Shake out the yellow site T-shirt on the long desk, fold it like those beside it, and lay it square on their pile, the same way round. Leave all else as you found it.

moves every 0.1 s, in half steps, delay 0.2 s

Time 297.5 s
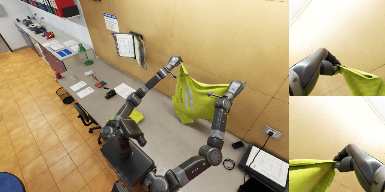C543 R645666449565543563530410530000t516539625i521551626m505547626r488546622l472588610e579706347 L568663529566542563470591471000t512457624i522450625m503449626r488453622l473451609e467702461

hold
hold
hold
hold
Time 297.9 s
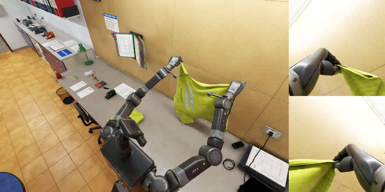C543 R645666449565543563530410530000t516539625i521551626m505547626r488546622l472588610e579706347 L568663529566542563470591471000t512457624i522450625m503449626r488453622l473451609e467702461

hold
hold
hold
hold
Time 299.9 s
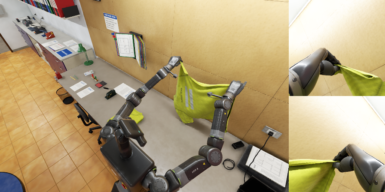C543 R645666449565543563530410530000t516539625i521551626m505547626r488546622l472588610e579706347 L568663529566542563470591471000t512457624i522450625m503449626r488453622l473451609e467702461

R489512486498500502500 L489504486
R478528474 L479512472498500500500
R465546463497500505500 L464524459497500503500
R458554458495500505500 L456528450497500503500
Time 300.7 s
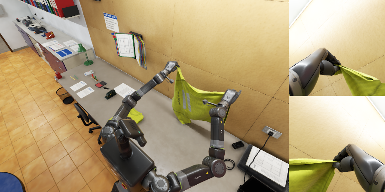C543 R637677441563547561534412533000t516539625i521551626m505547626r488546622l472588610e584718337 L560669520565544562468590469000t512457624i522450625m503449626r488453622l473451609e457713466

R462568457493500508500 L464544457495500505500
R462568459493498508500 L463544455495500505500
R464566459493500506500 L464546459495500505500
R461568462491500506500 L464550459495500505500
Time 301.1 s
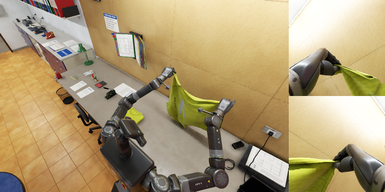C543 R629693431561553559538415537000t516539625i521551626m505547626r488546622l472588610e586727326 L552679511563549561465587466000t512457624i522450625m503449626r488453622l473451609e448720468

R461570462492500508500 L465550461495500505500
R459572462493500508500e495530452 L465548461495500505500e459524501
R460574460493500508500 L462548459495500505500e457520501
R460574458493500506500 L462550457495500505500
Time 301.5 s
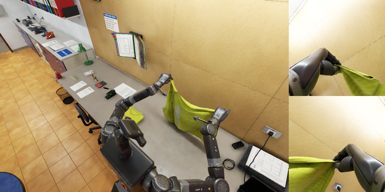C543 R621707424558559556542419541000t516539625i521551626m505547626r488546622l472588610e585734317 L545689503561552559462585464000t512457624i522450625m503449626r488453622l473451609e440727469

R460574458493500508500 L460552458495500505500
R458572460493498508500 L458552460495502505500
R459572464492498508500 L458550458495504505500
R459570464490496508500e489512457 L459548456495508507500
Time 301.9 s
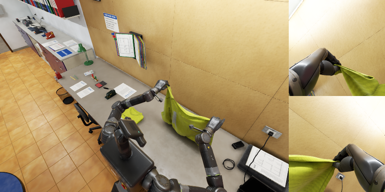C543 R613722416555563554545423544000t516539625i521551626m505547626r488546622l472588610e583741307 L538700495560556557460583461000t512457624i522450625m503449626r488453622l473451609e432731469

R460570466490496508500e490508455 L461548455493508508500
R459570464490496510500 L462550457493508508500
R457572464490496510500 L460550460493510508500
R457568462490496510500 L458552460493510508500
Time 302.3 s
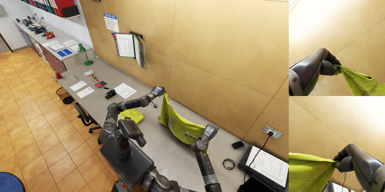C543 R605737409551570551548428550000t516539625i521551626m505547626r488546622l472588610e581744297 L530710486560560553455580460000t512457624i522450625m503449626r488453622l473451609e422735468

R453566461490494508500 L456554460493510508500e436494488
R453566461490494508500 L456556459493508508500
R453566463490496508500 L456554459493508508500
R457564464490496510500 L458550460493508508500
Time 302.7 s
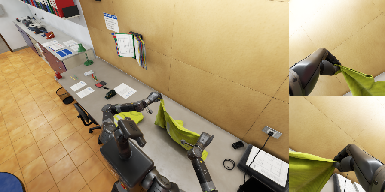C543 R596751401544576548551435556000t516540624i521551626m505547626r488546622l472588610e578747289 L522721478560565546448576460000t512457624i522450625m503449626r488453622l473451609e410736465

R464556469492496508500 L466540467495508507500
R474544475493496506500 L474530475497506505500
R485524487495498503500 L484516485498504502500
R495508495
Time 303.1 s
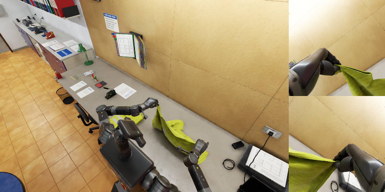C543 R588763395539581544553441561000t516540624i521551626m505547626r488546622l472588610e575748281 L514731471559569541443572461000t512457624i522450625m503449626r488453622l473451609e399735462

Re504492501
hold
hold
hold
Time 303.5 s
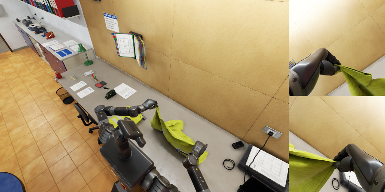C543 R587765394538582543553443563000t516540624i521551626m505547626r488546622l472588610e574748280 L513732470559570540442571461000t512457624i522450625m503449626r488453622l473451609e396734461

hold
hold
R502498500 L500498500
hold
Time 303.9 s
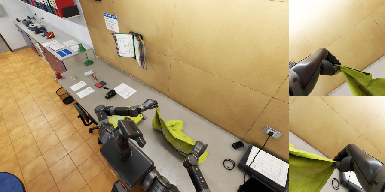C543 R587765394538582543553443563000t516540624i521551626m505547626r488546622l472588610e574747280 L513732470559570540442571461000t512457624i522450625m503449626r488453622l473451609e396734461

hold
hold
R500498498
hold
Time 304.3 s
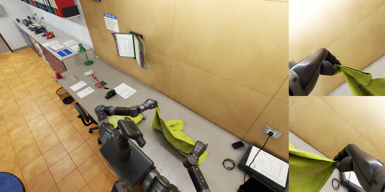C543 R587765394538582543553443563000t516540624i521551626m505547626r488546622l472588610e574747280 L513732470559570540442571461000t512457624i522450625m503449626r488453622l473451609e396734461

hold
hold
hold
hold
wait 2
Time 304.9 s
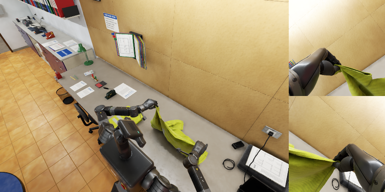C543 R587765393538582543553443563000t516540624i521551626m505547626r488546622l472588610e574747280 L513732470559570540442571461000t512457624i522450625m503449626r488453622l473451609e396734461

hold
hold
hold
hold
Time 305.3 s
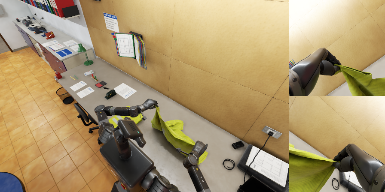C543 R587765393538582543553443563000t516540624i521551626m505547626r488546622l472588610e574747280 L513732470559570540442571461000t512457624i522450625m503449626r488453622l473451609e396734461

hold
hold
hold
R494508489498498502500 L489508496498506502500
R485520479497496505500 L476518493497514507500
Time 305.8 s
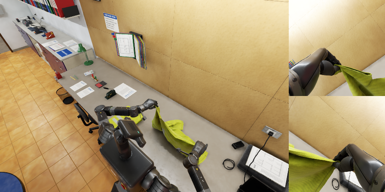C543 R587765393538582543553443563000t516540624i521551626m505547626r488546622l472588610e574747280 L513732470559570540442571461000t512457624i522450625m503449626r488453622l473451609e396734461

R477532468493494506500 L458530487496522509500
R469538464491494506500 L447540481496526509500
R467544460491492506500 L442546480496528509500
R467550460490492508500 L444548480496530511500
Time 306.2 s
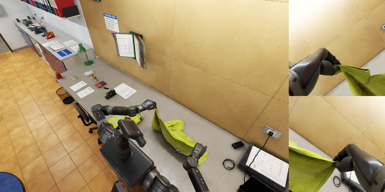C543 R585769390535584542553446565000t516540624i521551626m505547626r488546622l472588610e573746276 L509736468560573534436569465000t512457624i522450625m503449626r488453622l473451609e388728459

R469552460490492508500 L448548479494532511500
R469552462490492508500 L452548478494532511500
R469552462491490506500 L456548477494530511500
R467550464491490506500 L458548475496528511500
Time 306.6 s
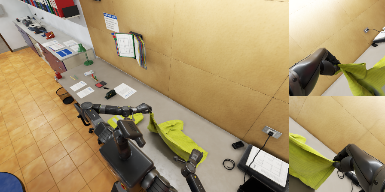C543 R578778382528588538552453571000t516540624i521551626m505547626r488546622l472588610e571743269 L498746464560577520426563477000t512457624i522450625m503449626r488453622l473451609e374712451

R467548462493492506500 L459548474498526511500
R469546462495492503500 L461546472499526506500
R469548460495492503500 L461550472499526506500
R466552465495492503500 L460554468499528506500
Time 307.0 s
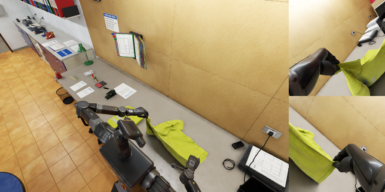C543 R571789375523591534549459577000t516540624i521551626m505547626r488546622l472588610e568740263 L490755458557582507419557491000t512457624i521451625m503449626r488453622l473451609e370705446

R464554467495492503500 L457558464499528506500
R462554469495492503500 L460556468499526506500
R464554467495492503500 L462558469499526506500
R466552467497492503500e491498488 L465560471499526506500
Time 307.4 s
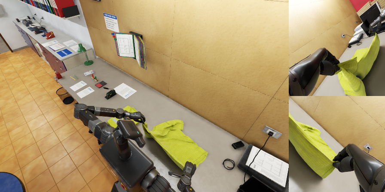C543 R564799367519593533546462581000t516540624i521551626m505547626r488546622l472588610e566739259 L482765452554584497416554505000t511457624i521451625m503449626r488453622l473451609e366709442

R469546470497492503500 L473550471499524504500
R474538477497494503500 L482536475499518504500
R485524487 L491520486501512504500
R494510493498498500500
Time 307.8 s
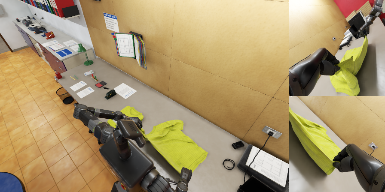C543 R557809360516594531542465584000t516540624i521551626m505547626r488546622l472588610e563739257 L474776445550586488417552520000t511457624i521451625m503449626r488453622l473451609e366709443

hold
hold
hold
R502500502
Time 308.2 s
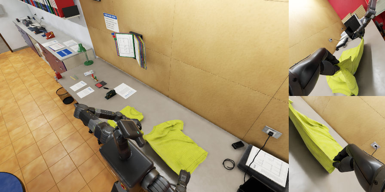C543 R555812358515594530540466585000t516540624i521551626m505547626r488546622l472588610e563740256 L473779443548586486417550524000t511457624i521451625m503449626r488453622l473451609e367710443

hold
R505502503 L505500503
hold
R505500503
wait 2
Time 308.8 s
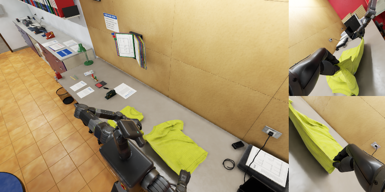C543 R555812359515594530541466585000t516540624i521551626m505547626r488546622l472588610e563740257 L473779443548586486417550524000t511457624i521451625m503449626r488453622l473451609e367710444

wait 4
Re500500498 Le505492505
hold
Le510486506
hold
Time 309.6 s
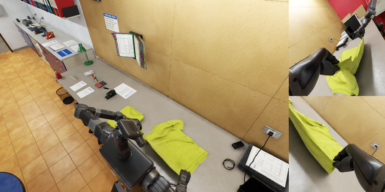C543 R555812359515594530540466585000t516540624i521551626m505547626r488546622l472588610e563740257 L473779443548586486417550524000t511457624i521451625m503449626r488453622l473451609e367709444

Le510484506
hold
Le510486506
Le510484508
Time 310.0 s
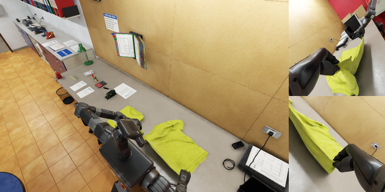C543 R555812359515594530540466585000t516540624i521551626m505547626r488546622l472588610e562740257 L473779443548586486417550524000t511457624i521451625m503449626r488453622l473451609e369707445

hold
Le510484508
hold
Le514486509
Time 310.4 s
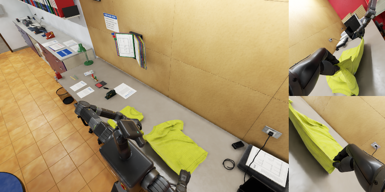C543 R555812359515594530540466585000t516540624i521551626m505547626r488546622l472588610e562740257 L473779443548586486417550524000t511457624i521451625m503449626r488453622l473451609e370704446

Le514486509
Le517482511
Le514482509
Le517480511
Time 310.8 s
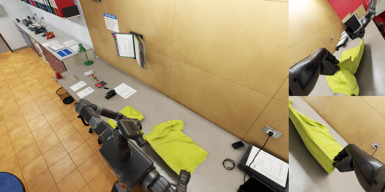C543 R555812359515594530541466585000t516540624i521551626m505547626r488546622l472588610e562740257 L473779443548586486417550524000t511457624i521451625m503449626r488453622l473451609e372702448

Le517480511
Le523478513
Le523476513
Le528474514
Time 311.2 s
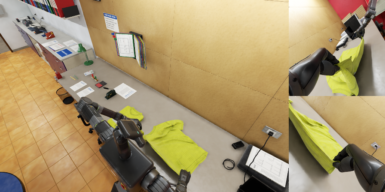C543 R555812359515594530540466585000t516540624i521551626m505547626r488546622l472588610e562740257 L473779443548586486417550524000t511457624i521451625m503449626r488453622l473451609e375698450

Le525474513
Le532472515
Le536470517
Le543468517
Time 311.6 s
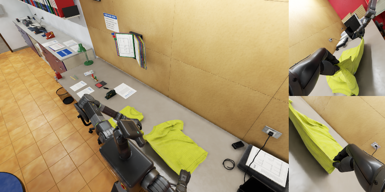C543 R555812359515594530540466585000t516540624i521551626m505547626r488546622l472588610e562740257 L473779443548586486417550524000t511457624i521451625m503449626r488453622l473451609e380693453

Le549468518
Le555466518
Le559466518
R500506498 L499504496e551478515
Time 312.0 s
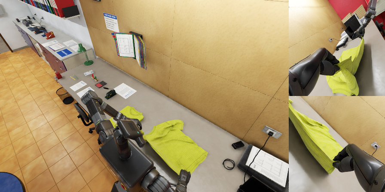C543 R555812359515594530541466585000t516540624i521551626m505547626r488546622l472588610e562740257 L473779443548586486417550524000t511457624i521451625m503449626r488453622l473451609e388686456

R491522486498500500500 L497520484501500504500e517506511
R480538476495500503500 L492534473502500508500e487532505
R475548471491500506500 L491546467502500510500e475546506
R480546476487502507500 L494544473503498514500e478546503
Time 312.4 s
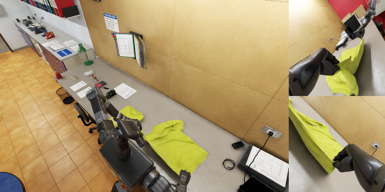C543 R555814358515594530540467585000t516540624i521551626m505547626r488546622l472588610e562741256 L473781442548587486417550524000t511457624i521451625m503449626r488453622l473451609e397683459

R496530491485504507500 L510528490504490518500e471532496
R511512506485506507500 L524508505505482521500e464526487
R520500516485506507500 L531496520505480521500e451536480
R522496518487506507500 L532492526502482520500e425576467
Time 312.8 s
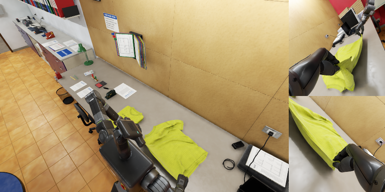C543 R551823353511597522543475587000t516540624i521551626m505547626r488546622l472588610e561743257 L472789437540591489412542523000t511457624i521451625m503449626r488453622l473451609e391691459

R523494521489506506500 L535492529502484518500e407638449
R523494521489506506500 L540494532502482518500e420690442
R524496523487506505500 L543496538502480520500
R526500523487506507500 L551500544502476520500
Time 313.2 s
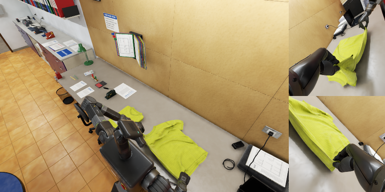C543 R555823356507599514548485587000t516540624i521551626m505547626r488546622l472588610e563745260 L478789442528596495405528512000t511457624i521451625m503449626r488453622l473451609e378706453

R526502525487508507500 L555508545500474518500
R526504523488510509500 L559518546500472516500
R521506522490510508500 L561526544500472516500
R521508520489510506500 L562530541499472515500
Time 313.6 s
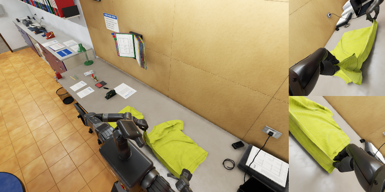C543 R559822360503600505552494585000t516540624i521551626m505547626r488546622l472588610e566747265 L486789450516599499401516497000t511457624i521451625m503449626r488453622l473451609e378741446

R520508518489510506500 L562534541499472515500
R518506517489510506500 L560536540499472515500
R516506515489508506500 L555540535497474513500
R514506515492508508500 L552542530497476513500
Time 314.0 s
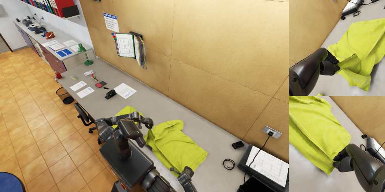C543 R563824364498600497558503581000t516540624i521551626m505547626r488546622l472588610e568751271 L498795458506600500403506478000t511457624i521451625m503449626r488453622l473451609e395759447

R511508514492506508500 L549548526497478513500
R509508512493506506500 L546550523495480513500
R508510510493506506500 L544556521495480513500
R510510510493506506500 L544560521495482513500
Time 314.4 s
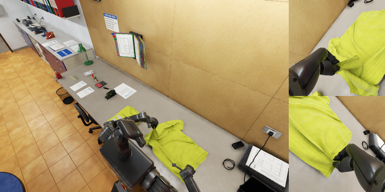C543 R566826367492599491562512578000t516540624i521551626m505547626r488546622l472588610e569754276 L508803465497600497407496463000t511457624i521451625m503449626r488453622l473451609e411767447

R510510510493506506500 L545564517495482513500
R508512508493506504500 L542560513494482511500
R504510507495506503500 L532552507496484509500
R503508503497504503500 L519536504497490507500
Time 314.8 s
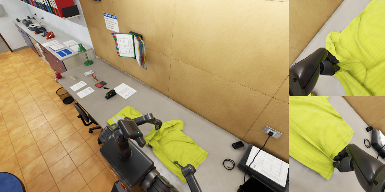C543 R567828369488598487564518574000t516540624i521551626m505547626r488546622l472588610e569756280 L517816469488599492414485452000t511457624i521451625m503449627r488453622l473451609e426772445

L509516502
hold
L500498498502498500500
hold
